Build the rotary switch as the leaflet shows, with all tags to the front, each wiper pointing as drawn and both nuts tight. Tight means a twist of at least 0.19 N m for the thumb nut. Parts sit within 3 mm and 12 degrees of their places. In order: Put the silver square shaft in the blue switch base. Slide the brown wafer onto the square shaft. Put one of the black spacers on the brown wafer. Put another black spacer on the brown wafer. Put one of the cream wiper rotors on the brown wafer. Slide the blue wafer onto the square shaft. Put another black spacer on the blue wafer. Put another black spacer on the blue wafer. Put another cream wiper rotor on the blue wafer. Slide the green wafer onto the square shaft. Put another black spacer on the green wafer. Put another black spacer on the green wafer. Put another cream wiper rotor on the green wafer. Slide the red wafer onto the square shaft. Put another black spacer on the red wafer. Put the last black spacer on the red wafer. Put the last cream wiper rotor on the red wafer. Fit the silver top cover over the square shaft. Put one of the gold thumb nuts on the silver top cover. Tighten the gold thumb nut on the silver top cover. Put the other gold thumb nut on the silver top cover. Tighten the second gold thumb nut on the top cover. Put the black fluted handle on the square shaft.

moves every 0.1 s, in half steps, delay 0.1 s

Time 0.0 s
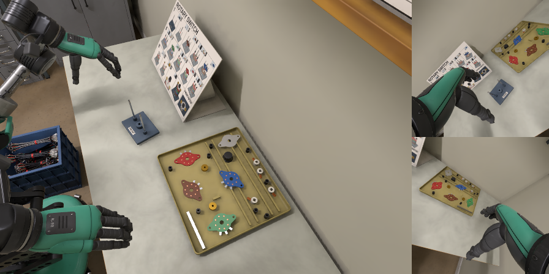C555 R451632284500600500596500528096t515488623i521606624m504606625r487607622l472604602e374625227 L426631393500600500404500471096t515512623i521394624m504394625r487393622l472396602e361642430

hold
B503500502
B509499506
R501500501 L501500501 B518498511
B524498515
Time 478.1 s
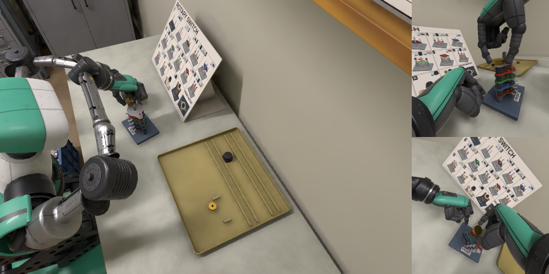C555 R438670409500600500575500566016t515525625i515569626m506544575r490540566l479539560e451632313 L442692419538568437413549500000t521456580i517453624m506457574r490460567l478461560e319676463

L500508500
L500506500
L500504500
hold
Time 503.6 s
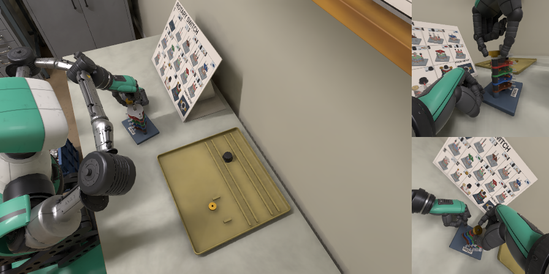C555 R438671409500600500580500560015t515525624i515568625m506543573r490540566l478539560e451632315 L442697417539567437413549499000t521456580i517450625m506457574r490460567l478461560e321676464

R500500500501464501500e519518477
R501500501500464500500
R501500501500464500500
R501500501500468500500 Li499497500
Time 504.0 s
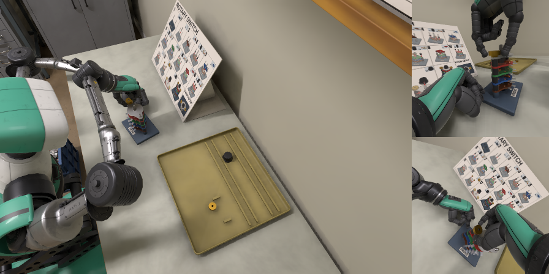C555 R438671409500600500562500579015t515525624i515568625m506543573r490540566l478539560e455636311 L442697417539567437413549499000t521456580i517450625m506457574r490460567l478461560e321676464

R501500501500474500500
R500502500499482501500
R500500500500488503500
R500500500
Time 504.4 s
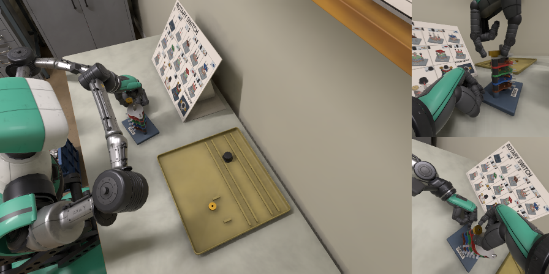C555 R438671409500600500545500589015t515525624i515568625m506543573r490540566l478539560e458640309 L442697417539567437413549499000t521456580i517449625m506457574r490460567l478461560e321676464

hold
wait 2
Rt500504500i500496500
hold
Ri500496500
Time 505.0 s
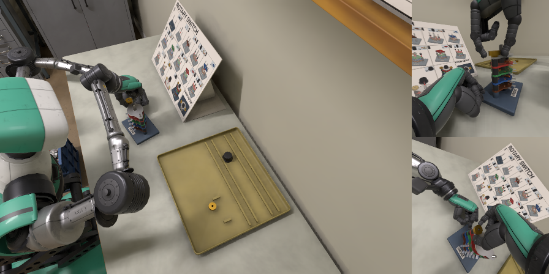C555 R438671409500600500543500590014t515526624i515568625m506543573r490540566l478539560e458641309 L442697417539567437413549499000t521456580i517449625m506457574r490460567l478461560e321676464

Rt500498500i500496500
Ri500495500l501500500
Ri500495500
Rt501506499i501495498l501500499
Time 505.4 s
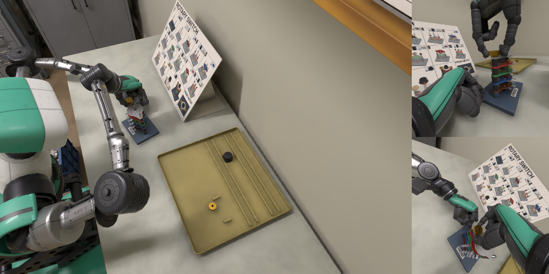C555 R438671409500600500543500590012t515526624i515563626m506543574r490540566l479539560e458640309 L442697417539567437413549499000t521456580i517449625m506457574r490460567l478461560e321676464

Rt502516496i503486495m500500498r500501498l500500498
Rt503525492i504478490m500500497r500500497l501500497
Rt502527491i503475490 Li499497500
Rt500501500i499499500m499499501r500500501l501500501
R497502500500506500500t500505500i499495500
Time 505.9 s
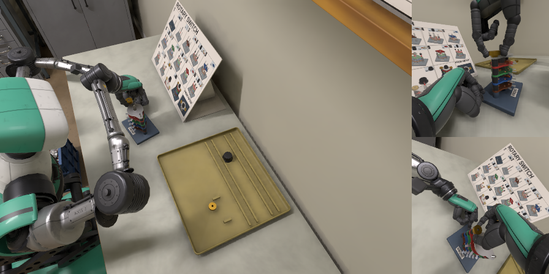C555 R438671409500600500543500590012t515527624i517563625m507545573r490539564l478539557e458640309 L442697417539567437413549499000t521456580i517450625m506457574r490460567l478461560e321676464

R499500501500514500500t500506500
R500500500499520499500t500502500i499497500
R500500500499522499500t502511497i502489496m500500498r500501499l500500499
R500500500500522500500t503520494i504480492m500500497r500500497l500500497e486480506 Li499497500
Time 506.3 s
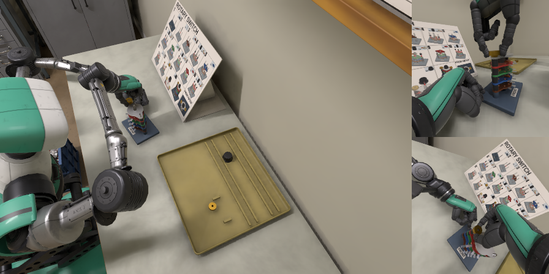C555 R438671409500600500553500585008t514529624i515561626m506544575r490540566l479539559e456638310 L442697417539567437413549499000t521456580i517449625m506457574r490460567l478461560e321676464

R500500500500522500500t504525491i505474488m500500497
R500500500500522500500m500500497r500500497
R500500500500522500500t505524491m500500497r500500497l501501498
R500500500500522500500t507524491i504475489m500500497l501501498
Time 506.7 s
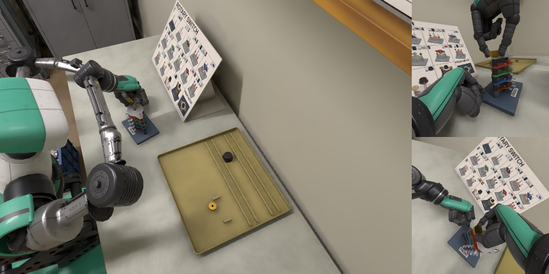C555 R438671409500600500564500577005t512532624i516559625m506544571r491540563l479539556e454636311 L442697417539567437413549499000t521456580i517449625m506457574r490460567l478461560e321676464

R500500500500522500500i504476489m500500497r500500497l501501498
R500500500500522500500t509524491m500500497r500500497l500500498
R500500500500522500500
R500498500500522500500t510524491m500500497r499501498l500500498
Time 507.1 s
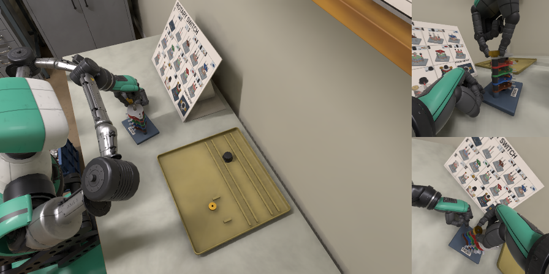C555 R438671409500600500575500566004t510532624i517559625m506544567r491540559l479540554e452633314 L442697417539567437413549499000t521456580i517449625m506457574r490460567l478461560e321676464

R500498500499522499500
R501500499499522499500t512524491m500500497
R500500497500522500500t514524491m500501498r500501499l500501499
R500498497500518500500
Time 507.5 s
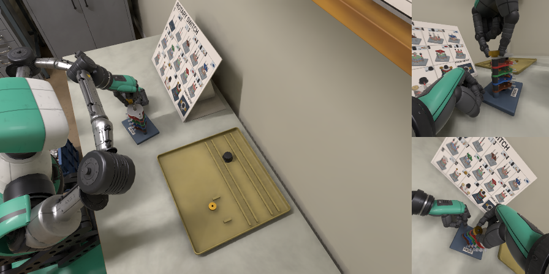C555 R438671409500600500584500554004t509532623i517558625m506544564r490541557l479540552e450632316 L442697417539567437413549499000t521456580i517449625m506457574r490460567l478461560e321676464

R500498497500512500500
R500500500500510500500i503477490r500501499l500501499e490490504
R500500500500508500500
R499500499500508500500t513525490r500502499
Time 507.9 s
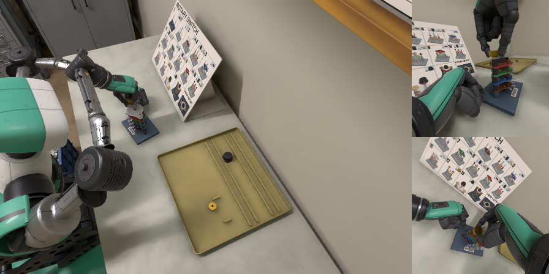C555 R438671409500600500590500544005t510532624i516559625m506545563r490542556l478542551e448630318 L442697417539567437413549499000t521456580i517449625m506457574r490460567l478461560e321676464

R500500497500508500500
R500500500500508500500
R500500500499508501500
R500500500499508501500
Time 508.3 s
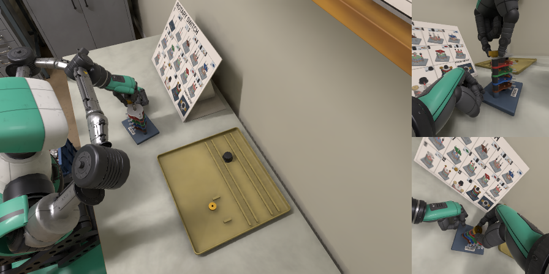C555 R438671409500600500592500540005t512532624i516559625m506545563r490543556l478542551e447629319 L442697417539567437413549499000t521456580i517449625m506457574r490460567l478461560e321676464

R500500500500508500500
R500500500500508500500
R500500500500508500500
R500500500500512500500
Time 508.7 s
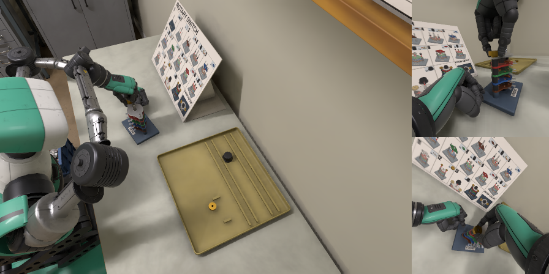C555 R438671408500600500593500536005t512532624i516559625m506545563r490543556l478542551e446629320 L442697417539567437413549499000t521456580i517449625m506457574r490460567l478461560e321676464

R500500500499518499500t512525490i504477490
R499500501500518500500t504525491i505476489
R497502506500512500500r499500500
R500506508500508500500t502525491m500500499
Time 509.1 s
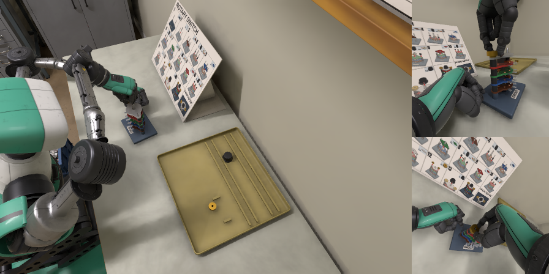C555 R438670407500600500597500526002t516532624i519554624m506545564r491543556l478542551e444628321 L442697416539567437413549499000t521456580i517450625m506457574r490460567l478461560e321676464

R499504507500508500500i503484492
R499502504500508500500t503493503i499509503m500499502r500499502l500499502 Li499495501
R497502506500508500500t503498503m500498511r500497510l501497509
Ri498509503
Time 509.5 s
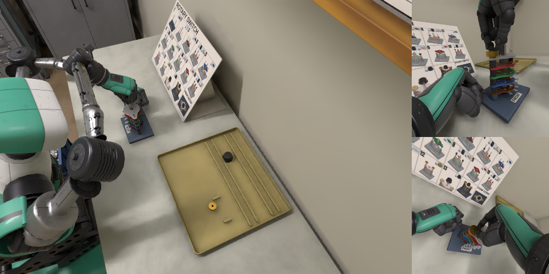C555 R438671408500600500598500520000t512541622i518551623m506545563r490543556l478542551e444628323 L442697416538567437413549499000t521456580i517450625m506457574r490460567l478461560e321676464

Rt504502501
Rt504503501
Rt505504499i501494498
R501500501t506514495i503484494m500500498r500500498l500500498 L501500501500500500500
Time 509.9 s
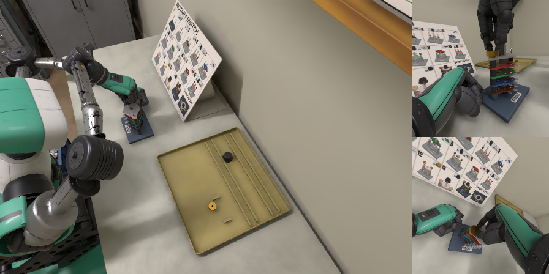C555 R438670408500600500598500518000t511541624i516559626m506543574r490540565l479539559e443628324 L442697416538567437413549499000t521456580i517450625m506457574r490460567l478461560e321676464

Rt507523490i504476490m500500497r500500497
Rt507523490i504478490m500500497l501500497
Rt506517492m500500497r500500497l501500497 Li499495501
Rm500500497r500500497
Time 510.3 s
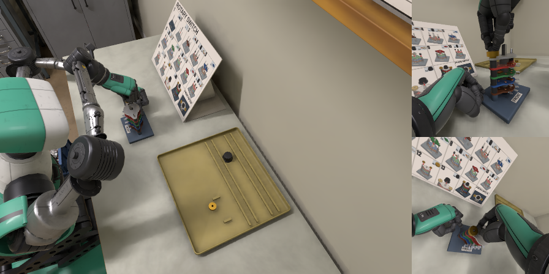C555 R439671408500600500598500518000t511551620i518551624m506543571r490540563l479539557e443628323 L442697416538567437413549499000t521456580i517450625m506457574r490460567l478461560e321676464

Rm500500497l500500498
Rt505492504i499507502m500500505r500500505l499500504
Rt505498501i500497499m500500504r500500504l500500504
R496500502t506508497i502488495m500500501r500501501l500501501
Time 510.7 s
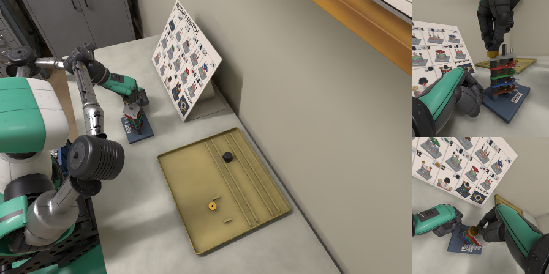C555 R438671408500600500598500518000t510550621i517552624m506543569r490540561l479539556e443628323 L442697417538567437413549499000t521456580i517450625m506457574r490460567l478461560e321676464

Rt507517492i504479490m500500497r500500497l501500497 Li499495501
Rr500500497l501500497
Rm500500497r500500497l500500498
Rm500500497r500500497l500500498
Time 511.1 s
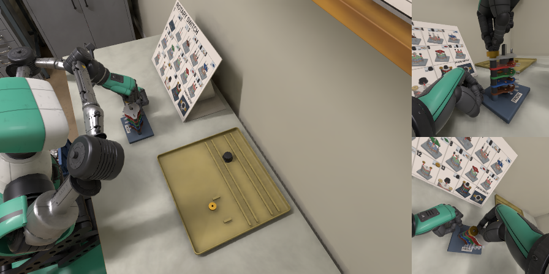C555 R438671408500600500598500518000t511551620i517551624m506544570r490540562l479539556e443628323 L442697416538567437413549499000t521456580i517450625m506457574r490460567l478461560e321676464

Rm500500497l500500498
Ri504481491m500500497r500501497l500501498
Rt506511495i503484493m500500497l500501498
R497500500t506508497i502488495m500500497r500501498l500501498
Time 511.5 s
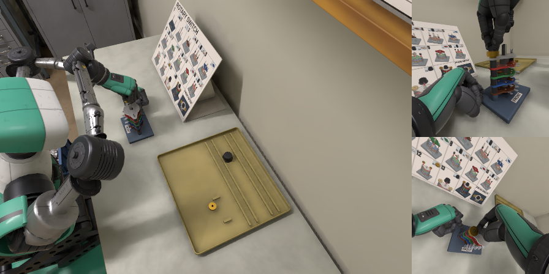C555 R439671408500600500598500518000t511551620i517551624m506544567r490541558l479540553e443628323 L442697416538567437413549499000t521456580i517450625m506457574r490460567l478461560e321676464

R499498499t506505498i502490496m500500497r500501498
Rt506504499i502492497m500500497l500501499
R499496499t505503499i501493497m500501497r500501499
R500490500t505503499i501494497r500501499l500501499
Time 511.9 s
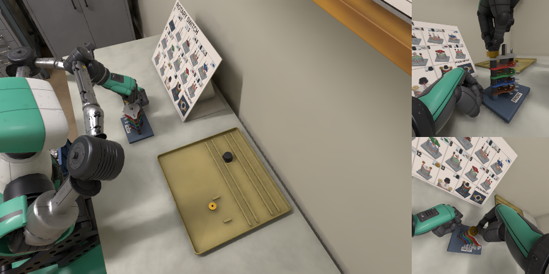C555 R439670408500600500598500518000t511549621i518552624m507545564r490542556l478541551e443628323 L442697417538567437413549499000t521456580i517450625m506457574r490460567l478461560e321676464

R499482501
R499474501t505503499i501495498
R499472501500496500500t505502500i500496499
R500478500500484500500
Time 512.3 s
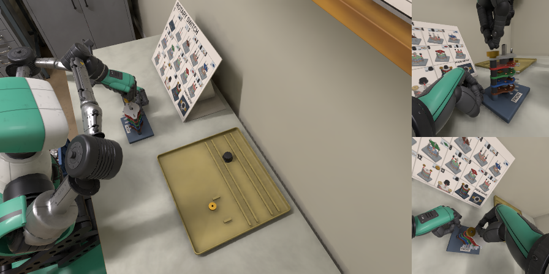C555 R438666408500600500598500519000t511548622i518551624m507545562r490543556l478542551e442627323 L442697417538567437413549499000t521456580i517449625m506457574r490460567l478461560e321676464

R499486499500474500500
R499490499500468500500
R499492501500466500500
R500494503500466500500e516506477
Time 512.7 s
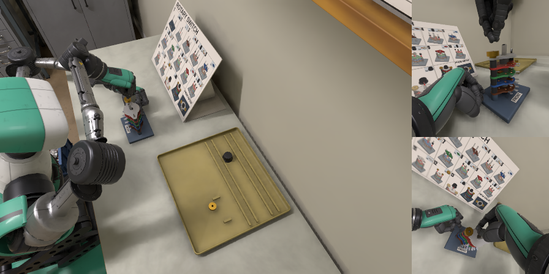C555 R438663408500600500593500536000t511548622i517551624m507545562r490543556l478542551e445627320 L442697417538567437413549499000t521456580i517449625m506457574r490460567l478461560e321676464

R499494501500466500500
R496494502501468501500
R494496503501468501500
R496496504500466500500
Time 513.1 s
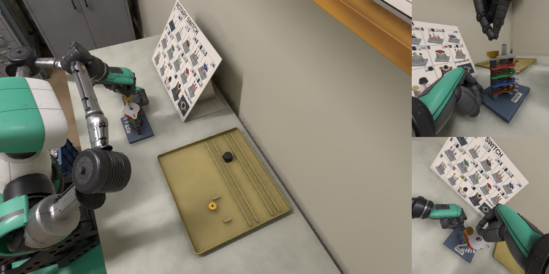C555 R437662409500600500580500560000t511548622i517551624m507545562r490543556l478542551e449630315 L442697417538567437413549499000t521456580i517449625m506457574r490460567l478461560e321676464

R494496506500466500500
R494498506500468500500
R493498507500468500500
R493500507500472500500e510512493 Li499496500
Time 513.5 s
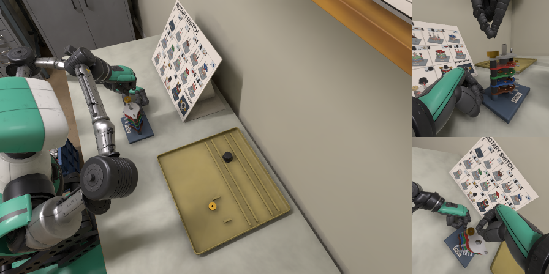C555 R436662410501600500566500575000t511548622i517551624m507545562r490543556l478542551e452633314 L442697417538567437413549499000t521456580i517449625m506457574r490460567l478461560e321676464

R494500506500476503500e508508494
R497498503501482501500e507508496
R499498501501490501500
R500502500500496500500 Li500498500
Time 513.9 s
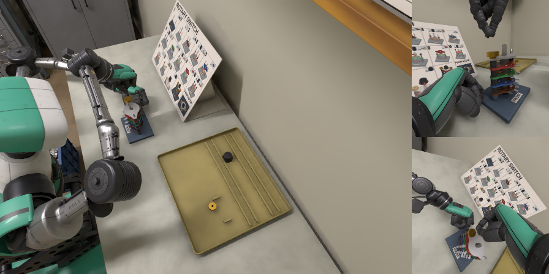C555 R435662411500600500553500585000t511548622i517551624m507545562r490543556l478542551e453635313 L442697417539567437413549499000t521456580i517450625m506457574r490460567l478461560e321676464

Li500499500
hold
R499500499
Ri500497499 Li499499500
Rt504494502i499508502m500500504
Rt501477505i499525504m499497526r500499502l500500501
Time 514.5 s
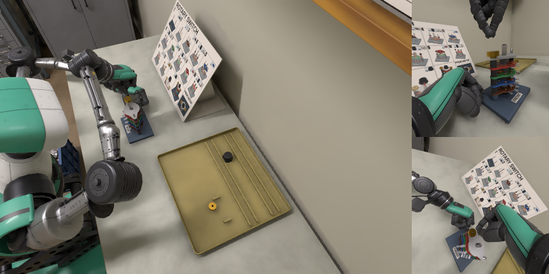C555 R435662411500600500552500585000t511548622i517552624m507545562r490543556l478542551e454635313 L442697417539567437413549499000t521456580i517451625m506457574r490460567l478461560e321676464

Rt503454504i504545502m497527557r500499504l501498502 Li500499500
Rt502456502i505539500m498551558r500498508l500499504
Rt502463497i506523498m501562536r500499505l500499505
Rt501478496i504515497l500499504
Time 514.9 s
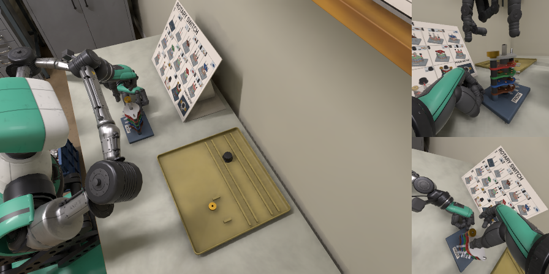C555 R435662411500600500552500585067t514504627i520595627m504577624r490541561l478540553e454635313 L442697417539567437413549499000t521456580i517451625m506457574r490460567l478461560e321676464

Rm502519499r500500502l500500502 Li499498500
Rl500500502
Rr500500502l500500502 Li499497500
Rr500500502
Rl501499502 Li499497500
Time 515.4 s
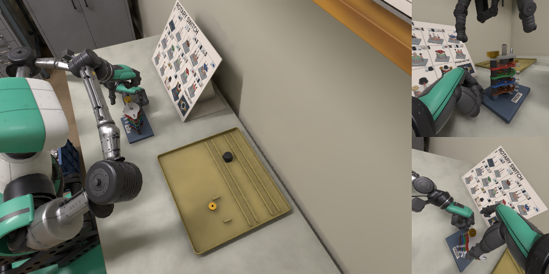C555 R435662411500600500552500585096t515488623i523606624m506606625r490540564l478540558e454635313 L442697417539567437413549499000t521456580i517451625m506457574r490460567l478461560e321676464

Li499497500
Li499496500
hold
hold
Li499496501
hold
hold
Li499495501
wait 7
L500504500
L500508497
L500512497
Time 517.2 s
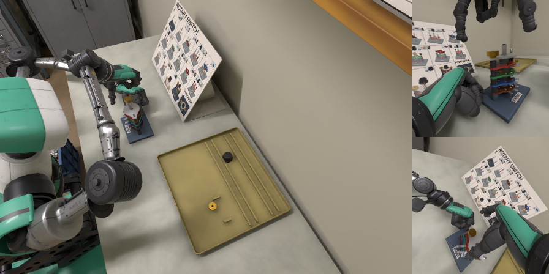C555 R435662411500600500552500585096t515488623i523606624m506606625r490540566l479539559e454635313 L442697417539567437413549499000t521456580i517449625m506457574r490460567l478461560e321676464

L501514496
L503516497
hold
L504518496
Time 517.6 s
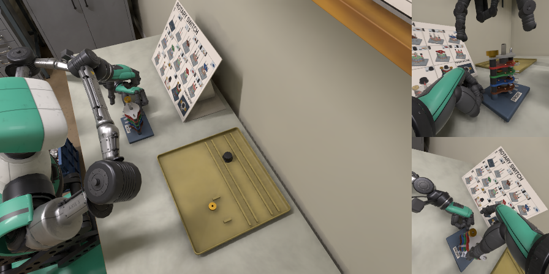C555 R435662411500600500552500585096t515488623i523606624m506606625r490540566l479539559e454635313 L442697417539567437413550499000t521456580i517449625m506457574r490460567l478461560e320676464

hold
hold
hold
Li499497500
hold
hold
hold
hold
hold
hold
hold
Li498497500
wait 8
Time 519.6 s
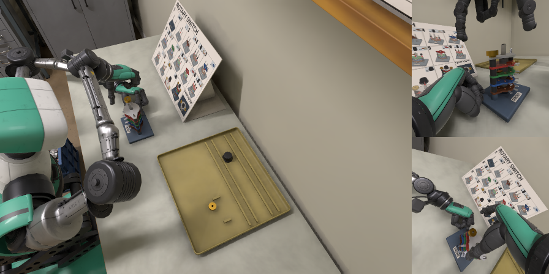C555 R435662411500600500552500585096t515488623i523606624m506606625r490540566l479539559e454635313 L442697416540567437414550499000t521456580i517449625m506457574r490460567l478461560e320676464

Li499498500
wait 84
Rt500506501i500495501m500498500
Rt500512501i500488501m500493500
Rt500516501i500484501m500488500
Rt500513500i501486500m500488500
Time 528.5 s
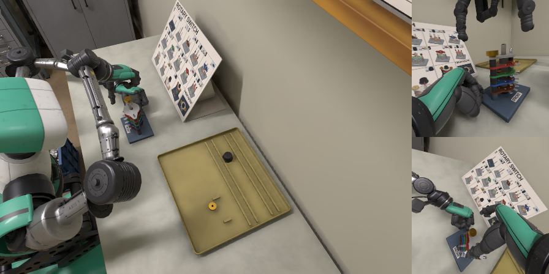C555 R435662411500600500552500585094t515493624i523600625m506604625r490540566l479539559e454635313 L442697416540567437414550499000t521456580i517449625m506457574r490460567l478461560e321676464

Rt500513500i501487500m500488500 L501518496
Rt500514500i500487500m500488500
Rt500515500i500487500m500488500
Ri500493500m500488500 Li499499500
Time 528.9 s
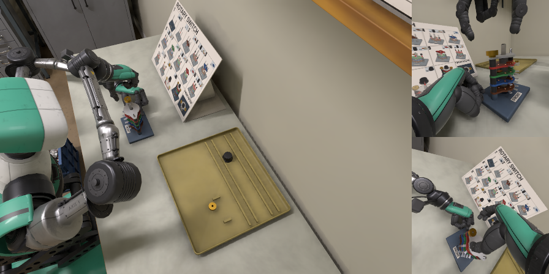C555 R435662411500600500552500585060t515511624i524582625m506589625r490540566l479539559e454635313 L442697416540567437414550499000t521456580i517449625m506457574r490460567l478461560e320676464

Rt500503500i500495500m500488500
Rt500501500i500497500m500495500
Rt500501500m500495500
Rt500503500m500499500
